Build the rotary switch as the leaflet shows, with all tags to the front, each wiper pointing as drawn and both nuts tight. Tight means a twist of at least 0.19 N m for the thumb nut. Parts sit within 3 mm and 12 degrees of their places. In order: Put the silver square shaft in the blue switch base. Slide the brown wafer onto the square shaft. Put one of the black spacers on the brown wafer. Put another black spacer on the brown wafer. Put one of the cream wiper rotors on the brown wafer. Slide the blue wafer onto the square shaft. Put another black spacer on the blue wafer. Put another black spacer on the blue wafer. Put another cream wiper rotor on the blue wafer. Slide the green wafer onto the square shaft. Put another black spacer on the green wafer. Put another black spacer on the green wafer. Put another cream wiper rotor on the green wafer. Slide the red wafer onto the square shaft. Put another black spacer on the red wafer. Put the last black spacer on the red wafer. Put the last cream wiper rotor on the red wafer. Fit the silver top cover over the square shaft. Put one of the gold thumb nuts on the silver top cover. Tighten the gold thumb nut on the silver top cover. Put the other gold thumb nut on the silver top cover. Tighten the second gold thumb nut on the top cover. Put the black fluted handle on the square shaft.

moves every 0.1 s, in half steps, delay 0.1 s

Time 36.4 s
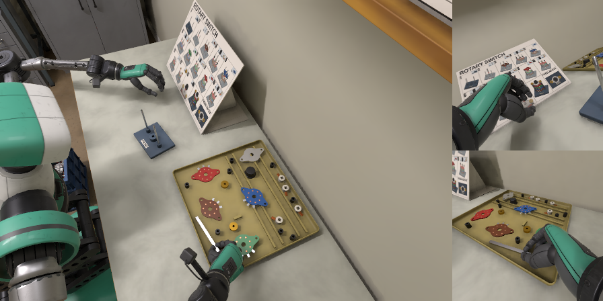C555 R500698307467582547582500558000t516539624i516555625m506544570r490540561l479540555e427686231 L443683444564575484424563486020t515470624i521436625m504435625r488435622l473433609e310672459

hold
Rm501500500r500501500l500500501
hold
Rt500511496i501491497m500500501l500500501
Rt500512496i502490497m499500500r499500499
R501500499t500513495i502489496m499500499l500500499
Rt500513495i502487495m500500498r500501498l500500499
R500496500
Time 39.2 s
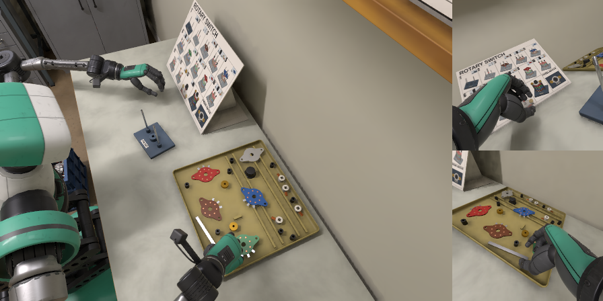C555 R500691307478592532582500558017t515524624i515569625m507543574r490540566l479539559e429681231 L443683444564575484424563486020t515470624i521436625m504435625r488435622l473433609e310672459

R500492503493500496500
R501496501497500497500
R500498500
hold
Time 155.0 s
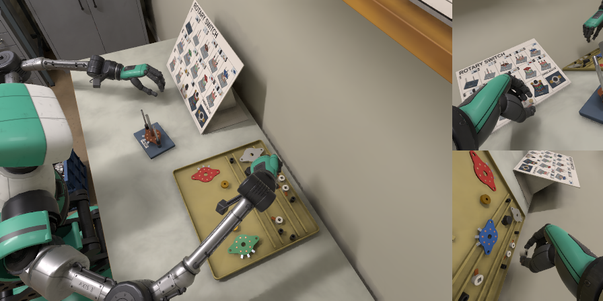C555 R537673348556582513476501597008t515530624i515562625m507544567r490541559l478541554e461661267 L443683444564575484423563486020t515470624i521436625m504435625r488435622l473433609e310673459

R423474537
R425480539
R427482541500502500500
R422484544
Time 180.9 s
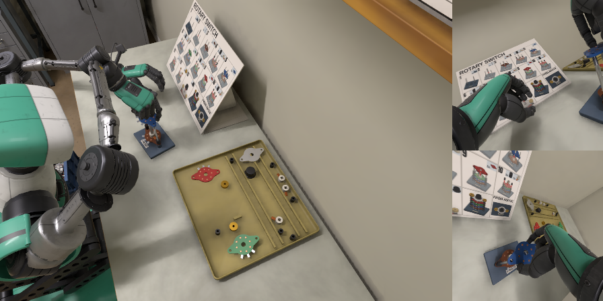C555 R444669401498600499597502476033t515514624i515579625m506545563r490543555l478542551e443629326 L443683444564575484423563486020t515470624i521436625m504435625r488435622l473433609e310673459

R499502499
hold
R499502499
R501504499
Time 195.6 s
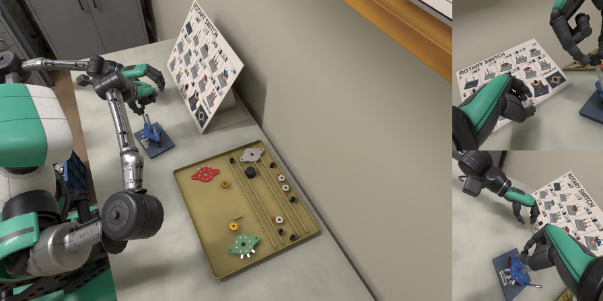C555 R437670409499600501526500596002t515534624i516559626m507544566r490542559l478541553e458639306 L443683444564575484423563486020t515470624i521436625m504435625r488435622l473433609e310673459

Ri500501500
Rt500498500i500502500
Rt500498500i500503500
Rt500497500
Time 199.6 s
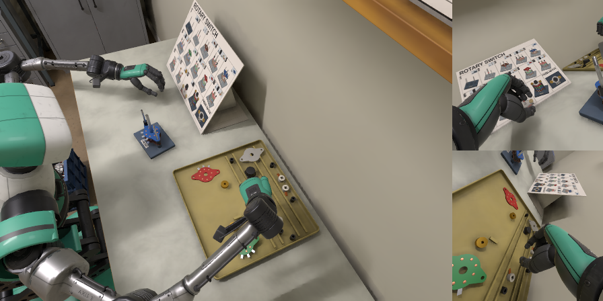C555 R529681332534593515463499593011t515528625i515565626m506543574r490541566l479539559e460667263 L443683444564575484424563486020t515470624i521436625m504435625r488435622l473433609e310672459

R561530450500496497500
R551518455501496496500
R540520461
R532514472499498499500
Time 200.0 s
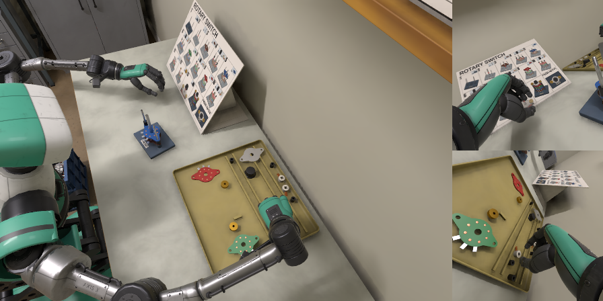C555 R541687322536592517460499592011t515528625i515565626m506543574r490541566l479539559e462667269 L443683444564575484424563486020t515470624i521436625m504435625r488435622l473433609e310673459

R522514485
R510516493499500499500
R501518499
R500516500
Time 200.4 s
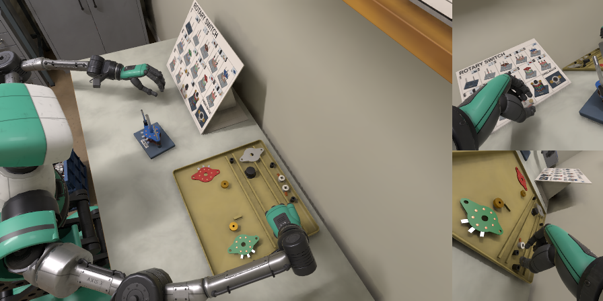C555 R545690319536592516460500592011t515528625i515565626m506543574r490541566l479539559e464666273 L443683444564575484423563486020t515470624i521436625m504435625r488435622l473433609e310673459

R500512500
R500508500
R499506501
R499504501
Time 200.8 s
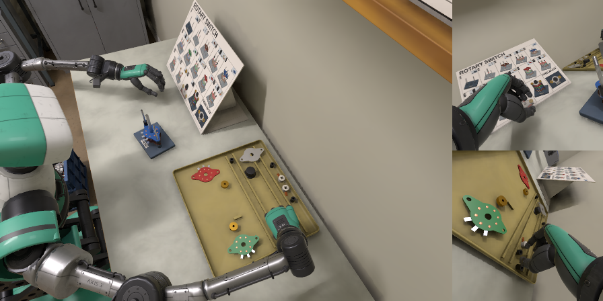C555 R545693319536592516460500592011t515528625i515565626m506543574r490541566l479539559e464668272 L443683444564575484423563486020t515470624i521436625m504435625r488435622l473433609e310673459

R500502500
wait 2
R500500500
R500504500
R501508499
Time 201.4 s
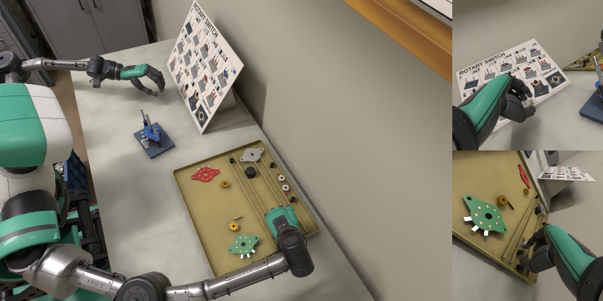C555 R546694319536592516460500592011t515528625i515565626m506543574r490541566l479539559e464668272 L443683444564575484423563486020t515470624i521436625m504435625r488435622l473433609e310673459

R501510499
R501512499
R499512499
R499510499
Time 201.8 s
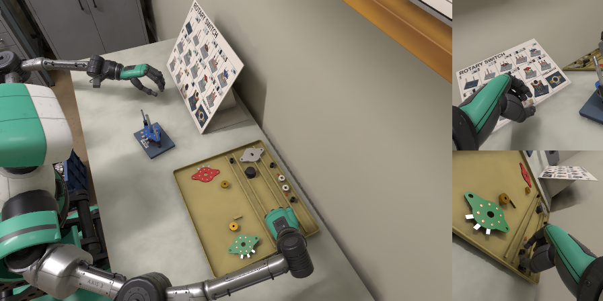C555 R546696319536592516460500592011t515528625i515565626m506543574r490541566l479539559e464669272 L443683444564575484423563486020t515470624i521436625m504435625r488435622l473433609e310673459

R499506499
R499504499
hold
R500502500
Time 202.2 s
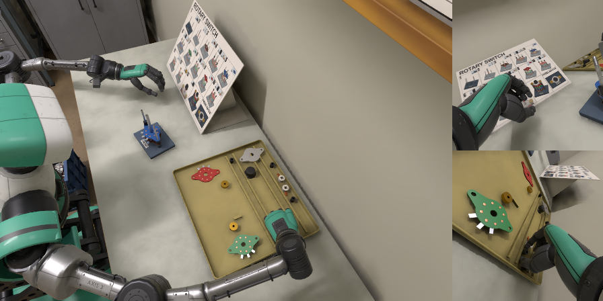C555 R546698319536592516460500592011t515528625i515565626m506543574r490541566l479539559e463670271 L443683444564575484423563486020t515470624i521436625m504435625r488435622l473433609e310673459

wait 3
Rt500501500
Rt500504500i500495500
R499500501t500506500i500494500
R500498503t500506500i501493500
Rt500505500i501492500
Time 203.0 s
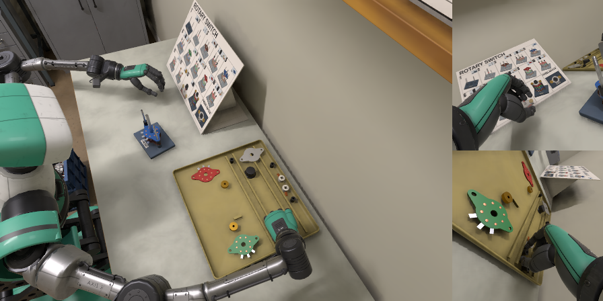C555 R546698319536592516460500592007t515531625i515562626m506543574r490541566l479539559e463670271 L443683444564575484424563486020t515470624i521436625m504435625r488435622l473433609e310673459

hold
Rt501505498i501494498r500500499
Rt502510497i502491496m500500497r500500497l500500498
Rt502514495i502488494
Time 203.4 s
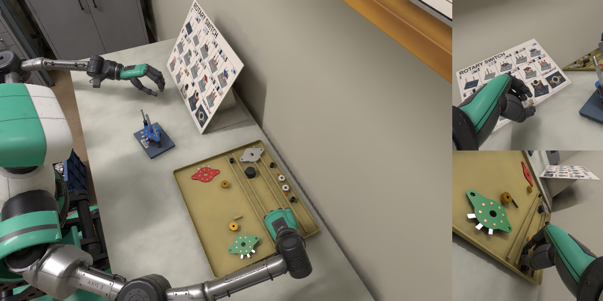C555 R546698319536592516460500592003t515533625i516558626m506543574r490541566l479539559e464670271 L443683444564575484423563486020t515470624i521436625m504435625r488435622l473433609e310673459

Rt502513496i502489496m500500497r500500497l501500497
R499496501t502513496i502488496m500500497r500500497
R497482500m500500497l501501498
R497468500m500500497r499500497l500500498
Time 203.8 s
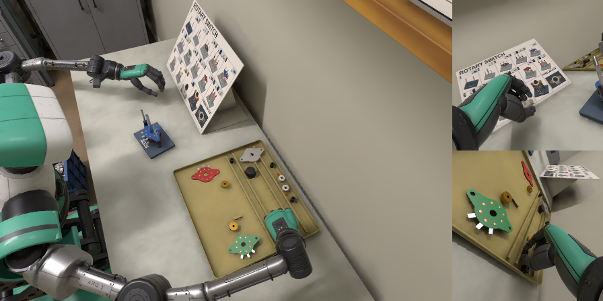C555 R546698319536592516460500592001t515535624i516558626m506544571r491540563l479540556e464670271 L443683444564575484423563486020t515470624i521436625m504435625r488435622l473433609e310673459

R497452503
R493444507500502500500m500500497r500500497l500500498
R475442520499506499500e491480480
R453446532500508500500m500500497r500501497l500501498e483488457
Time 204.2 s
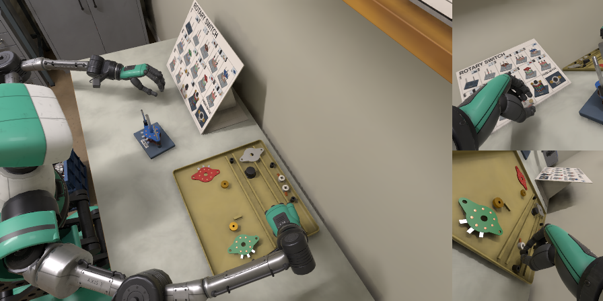C555 R545689320536592516460500592001t515535624i516557626m506544567r490540560l479540554e464667273 L443683444564575484424563486020t515470624i521436625m504435625r488435622l473433609e310673459

R433450550500506500500e480494451
R425456561500506500500m500501497l500501498
R421464565500508500500
R422464564501508501500r500501499l500501499
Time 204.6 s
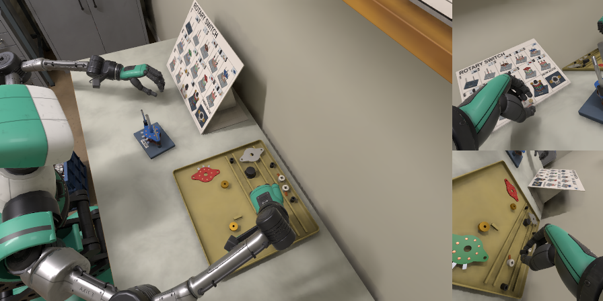C555 R533679329537592513465501594001t515535624i516557626m506544564r490541557l478541552e460665264 L443684444564575484423563486020t515470624i521436625m504435625r488435622l473433609e310674459

R424472557501506501500
R430478553501506501500
R432478548501508501500r500502499e491488489
R432474548501508501500
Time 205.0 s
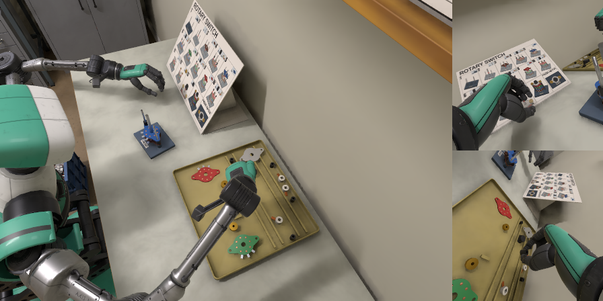C555 R517673342538592511470501596002t515535624i516557626m507545563r490542556l478542551e458665261 L443683444564575484424563486020t515470624i521436625m504435625r488435622l473433609e310674459

R429470551500508500500
R431476555500506500500
R431480555500506500500
R428482555501508501500e503480514
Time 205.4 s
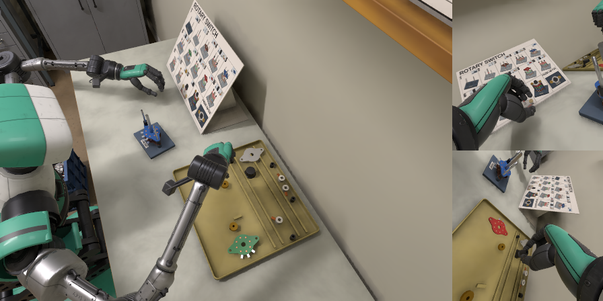C555 R501667354539592509477500597002t515535624i516557626m507545563r490543556l478542551e458661262 L443683444564575484423563486020t515470624i521436625m504435625r488435622l473433609e310673459

R425482556501508501500e505476518
R421478557500506500500e506472525
R422482558500506500500
R424480557500508500500
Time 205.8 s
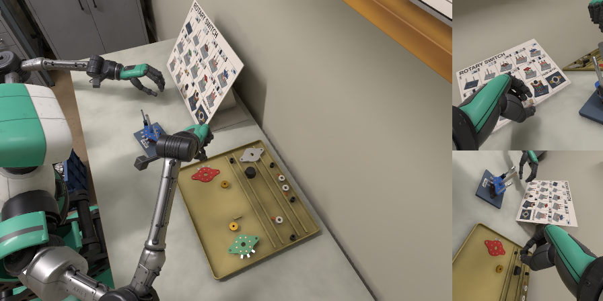C555 R486663365539592507482500598002t515535624i516557626m507545563r490543556l478542551e459655267 L443683444564575484424563486020t515470624i521436625m504435625r488435622l473433609e310672459

R426486554500508500500t503513496
R426488554500508500500e504468540
R426492554503508500500e501466542
R426496554501508501500e500466547
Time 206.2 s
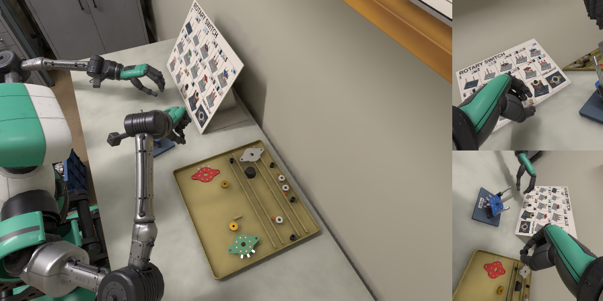C555 R472661375539592505487500599002t515535624i516557626m507545563r490543556l478542551e460651274 L443683444564575484423563486020t515470624i521436625m504435625r488435622l473433609e310673459

R428498553500512500500
R430500553500514500500
R436500547501516499500
R447502538500514500500
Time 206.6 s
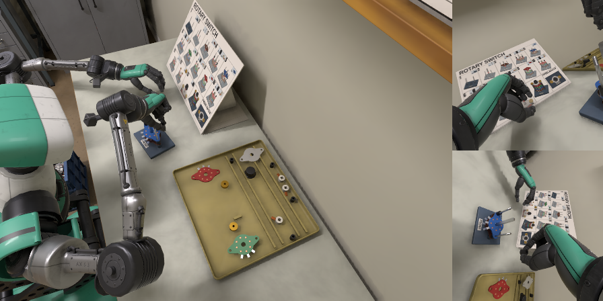C555 R457660387539592502495500600002t516535624i516557626m507545563r490543556l478542551e460643285 L443683444564575484423563486020t515470624i521436625m504435625r488435622l473433609e310673459

R464506526500508500500
R478510517
R490514507
R497514503
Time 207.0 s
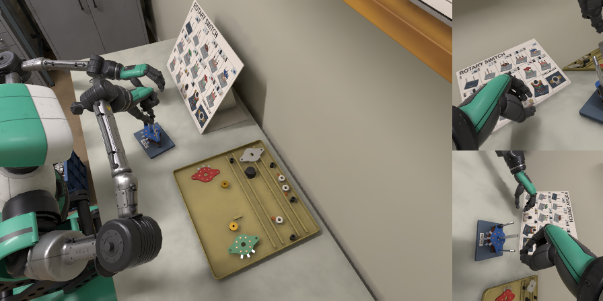C555 R449662393540592499502500600002t516535624i516557626m507545563r490543556l478542551e459640293 L443683444564575484423563486020t515470624i521436625m504435625r488435622l473433609e310673459

R500512500
R500512500e498498496
R500510500
R499506499
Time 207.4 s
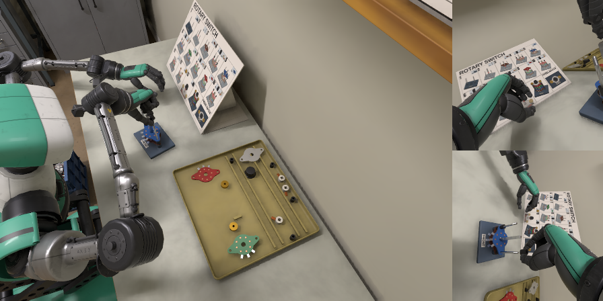C555 R449665393540592499502500600002t516535624i516557626m507545563r490543556l478542551e459640293 L443683444564575484423563486020t515470624i521436625m504435625r488435622l473433609e310673459

R500504497
R501504499
hold
R499502501
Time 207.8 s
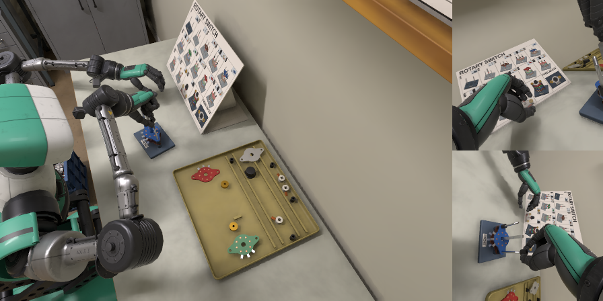C555 R449666393540592499502500600002t516535624i516557626m507545563r490543556l478542551e459640292 L443683444564575484423563486020t515470624i521436625m504435625r488435622l473433609e310673459

hold
R499500499
hold
hold
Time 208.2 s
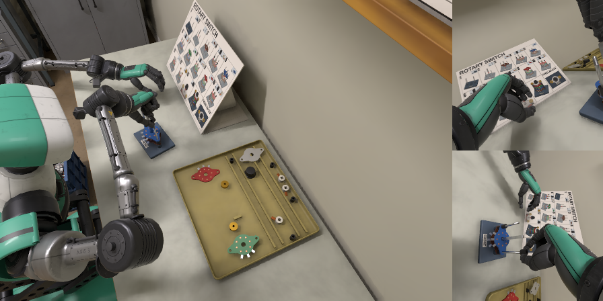C555 R449666393540592499502500600002t516535624i516557626m507545563r490543556l478542551e459640292 L443683444564575484423563486020t515470624i521436625m504435625r488435622l473433609e310673459

hold
R501500499503500503500
R504502498506500503500
hold
R501502499501500501500
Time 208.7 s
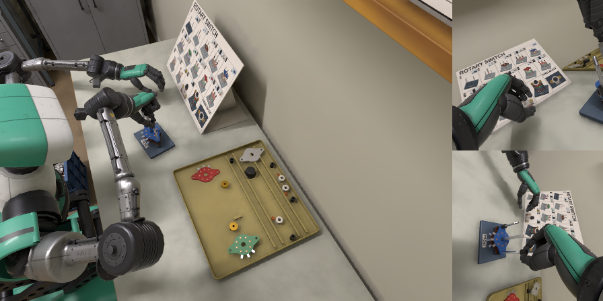C555 R449667393538592501502498600002t516535624i516557626m507545563r490543556l478542551e460642291 L443683444564575484423563486020t515470624i521436625m504435625r488435622l473433609e310673459

R500502500
R500502500
R500502500
R499502499
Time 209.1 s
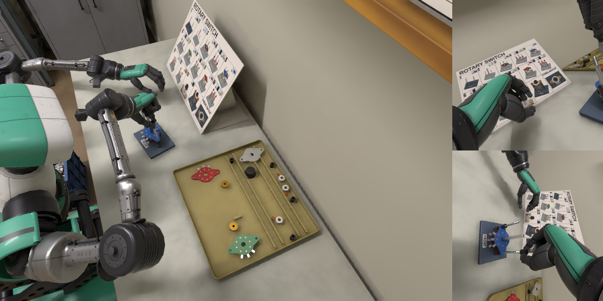C555 R449667393538593501502498600002t516535624i516557626m507545563r490543556l478542551e460642291 L443683444564575484423563486020t515470624i521436625m504435625r488435622l473433609e310673459

R499504499
R499504499
R500508500
R500510500
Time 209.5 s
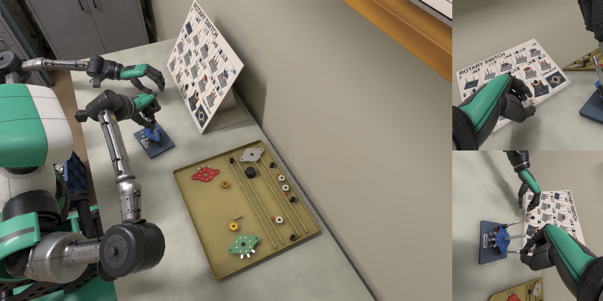C555 R449668393538593502502498600002t516535624i516558626m507545563r490543556l478542551e460642290 L443683444564575484423563486020t515470624i521436625m504435625r488435622l473433609e310673459

R500510500
R500510500
hold
hold
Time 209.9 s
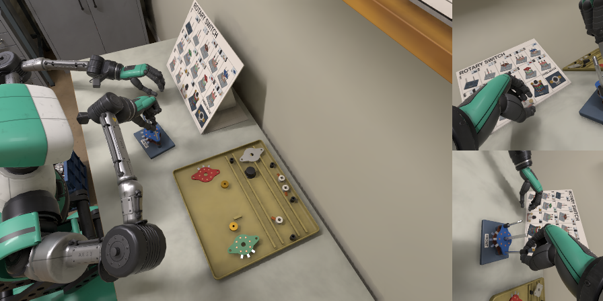C555 R449670393538593501502498600002t516535624i516558626m507545563r490543556l478542551e461643290 L443683444564575484423563486020t515470624i521436625m504435625r488435622l473433609e310673459

hold
Rt502509497i501491497
Rt500503499i500497499
Rt500499500i500501500
Rt500499500i500502500
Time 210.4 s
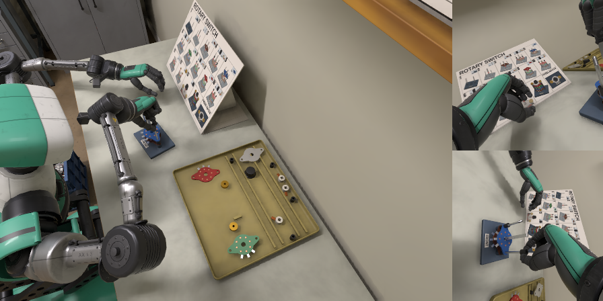C555 R449670393538593501502498600003t516534624i516558626m507545563r490543556l478542551e461643290 L443683444564575484423563486020t515470624i521436625m504435625r488435622l473433609e310673459

Rt500498500i500502500
Rt500498500i500502500
Rt500494500i499506500m500500502r500499502l500499501
Rt500493500i499508500m500499505r500498504l500498504
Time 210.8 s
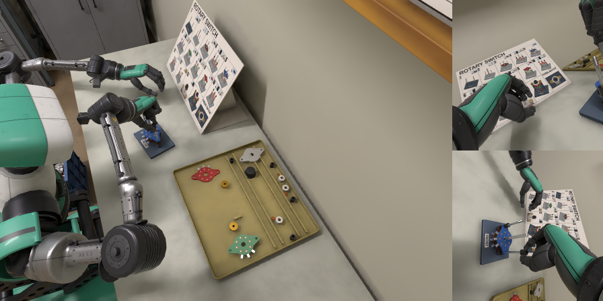C555 R449670393538593501502498600006t516532624i516561626m507545563r490543556l478542551e461643290 L443683444564575484423563486020t515470624i521436625m504435625r488435622l473433609e310673459

Rm500497506r500496505l501497504
Rm500499506r500498506l501499505
Rm500501504r500499503
Rm500501504r500499503l500500503
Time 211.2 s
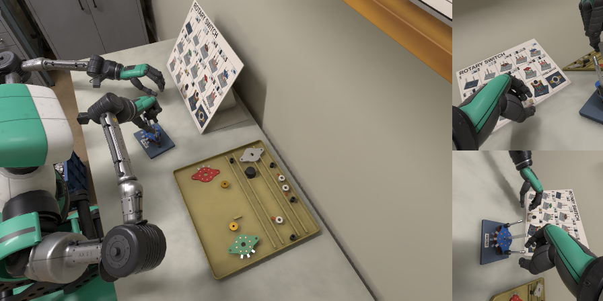C555 R449670393538593501502498600015t515526624i515568626m507543569r490540561l479539555e461643290 L443683444564575484423563486020t515470624i521436625m504435625r488435622l473433609e310673459

R500496500i500500499r500500502
R500482500l500500502
R501466499m500500502r500500502
R506454494r500500502
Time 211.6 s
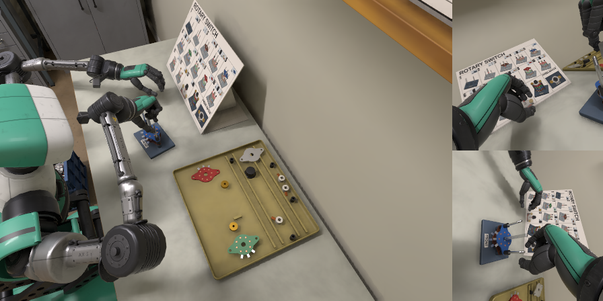C555 R449669393538593501502498600016t515525624i515568625m507543573r490540564l479539558e460643291 L443683444564575484423563486020t515470624i521436625m504435625r488435622l473433609e310673459

R518454484502502504500l500500501
R546470466499506513500e501508467
R571486452499508518500e505522452
R581498447500506517500e506530448
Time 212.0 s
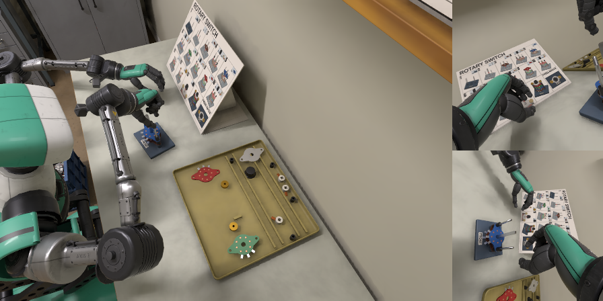C555 R454661390535594501504498600016t515525624i515569625m507543574r490540566l479539559e460642288 L443683445564575484424563486020t515470624i521436625m504435625r488435622l473433609e310673459

R579504449502504510500
R577512449500502506500
R577514446499502504500
R579516446499502504500
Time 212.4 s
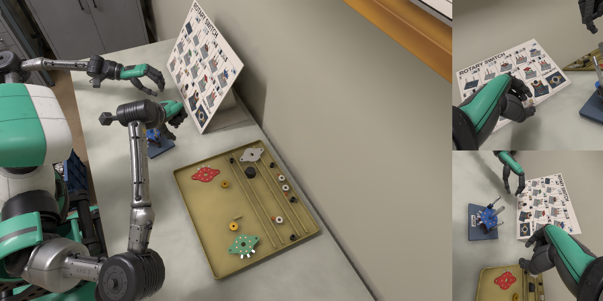C555 R470662379526597500507498600016t515525624i515569625m507543574r490540566l478539560e461649277 L443683444564575484424563486020t515470624i521436625m504435625r488435622l473433609e310673459

R579518446500502506500
R578520447500502506500e494522469
R577520449499502504500e494518472
R578524450499502504500e495518479
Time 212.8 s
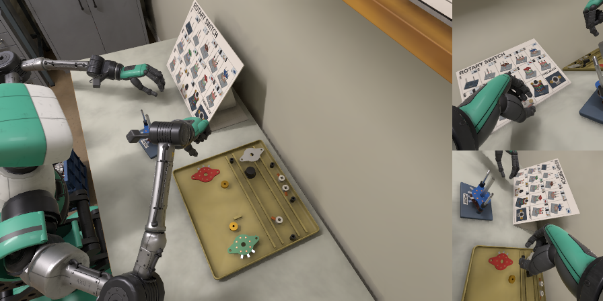C555 R486666368522598500509498600016t515525624i515569625m507543574r490540566l478539560e460655270 L443683444564575484424563486020t515470624i521436625m504435625r488435622l473433609e310673459

R578528453500502506500
R575530453500502506500
R572532453500502506500
R571530452499502504500
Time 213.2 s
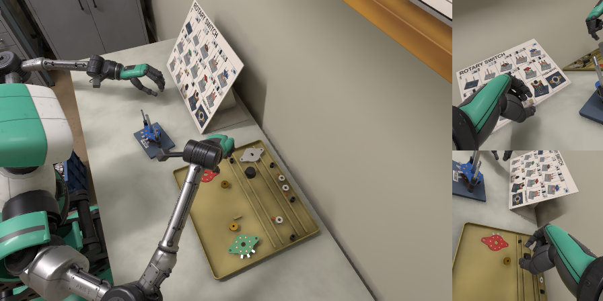C555 R502671358518598500510499600016t515525624i515569625m507543574r490540566l478539560e460659266 L443683444564575484424563486020t515470624i521436625m504435625r488435622l473433609e310673459

R572526450499502504500
R575526450499502504500
R580526451500502503500e506504511
R577528452500502503500e506502514
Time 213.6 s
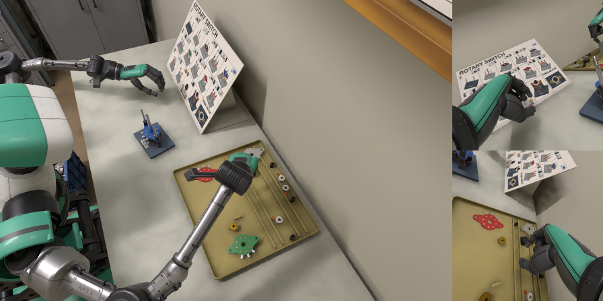C555 R518678347514599499511499599016t515525624i515569625m507543574r490540566l478539560e461663266 L443683444564575484424563486020t515470624i521436625m504435625r488435622l473433609e310673459

R572526447
R571532449499502501500
R570534453
R561532459
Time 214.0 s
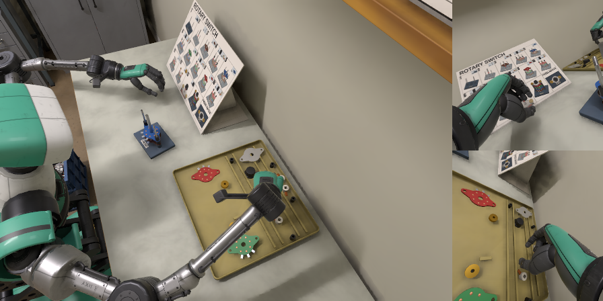C555 R535685336512599499512500599016t515525624i515569625m507543574r490540566l478539560e463664272 L443683444564575484424563486020t515470624i521436625m504435625r488435622l473433609e310673459

R550526465500500500500
R536516474
R525510482500502500500
R511514491
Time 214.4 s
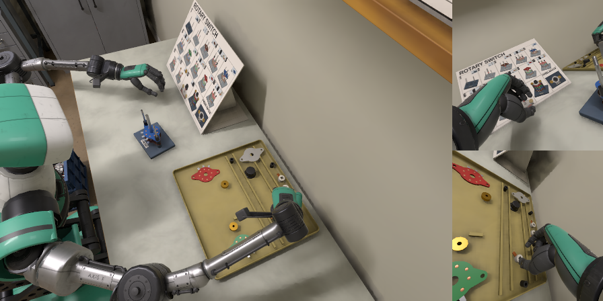C555 R544690329511599499512499599016t515525624i515569625m507543574r490540566l478539560e465665277 L443683444564575484423563486020t515470624i521436625m504435625r488435622l473433609e310673459

R503520497
R501522499
R500520500
R500518500
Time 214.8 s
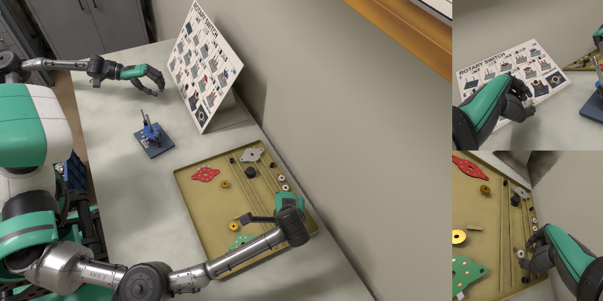C555 R546693328511599499513500599016t515525624i515569625m507543574r490540566l478539560e465666277 L443683444564575484423563486020t515470624i521436625m504435625r488435622l473433609e310673459

R499514499
R499510499
R499506499
R499504499
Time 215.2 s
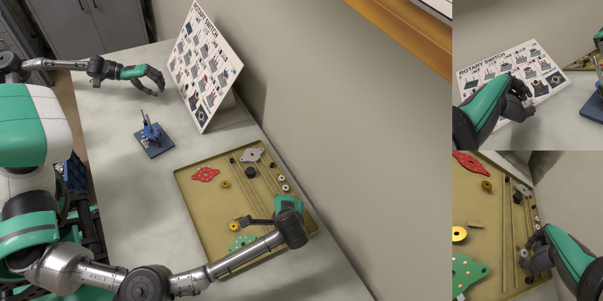C555 R546697328511599499513500599016t515525624i515569625m507543574r490540566l478539560e465668276 L443683444564575484423563486020t515470624i521436625m504435625r488435622l473433609e310673459

hold
R499500501
R499500501
hold
